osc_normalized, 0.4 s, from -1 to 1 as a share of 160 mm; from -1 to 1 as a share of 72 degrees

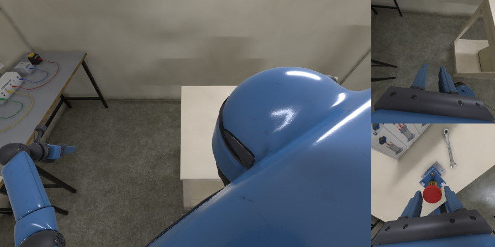R 34 -797 229, 0 0 -100, -99 -15 0, 55. L 723 9 207, 31 -48 -82, -84 -54 0, 30. Base. Head -48 52. Camera 81 -56 876, 41 -46 -79, -74 -67 0

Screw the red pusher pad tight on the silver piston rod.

[0.005, -0.003, 0.002, 0.000, -0.001, 0.345, -0.18, 0.000, 0.000, 0.000, 0.000, 0.000, 0.000, 0.35, 0.000, 0.000, 0.000, 0.000, 0.000]
